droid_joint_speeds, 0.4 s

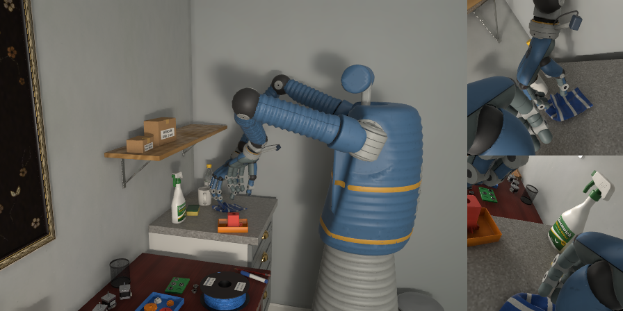R joints 119 7 -5 92 -95 31 46, 724 -264 947, 1 0 -100, 67 75 0, 50, tips 27 37 198, 37 112 199, 7 113 199, -22 113 194. L joints 111 18 61 116 -122 -44 76, 569 -79 1066, 0 0 -100, -77 64 0, 41, tips 27 -41 198, 37 -108 199, 7 -108 199, -22 -109 194. Torso joints 405. Camera 128 1709 1637, 26 -94 -21, -96 -27 0

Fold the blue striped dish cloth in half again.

[0.07, 0.11, -0.05, 0.09, -0.12, 0.09, -0.09, 0.67, 0.000, 0.000, 0.000, 0.000, 0.000, 0.000, 0.000, 0.000, 0.000, 0.000, 0.000, 0.000, 0.00, 0.00, 0.00, 0.00, -0.01, 0.00, 0.00, 0.74, 0.000, 0.000, 0.000, 0.000, 0.000, 0.000, 0.000, 0.000, 0.000, 0.000, 0.000, 0.000, 0.002]
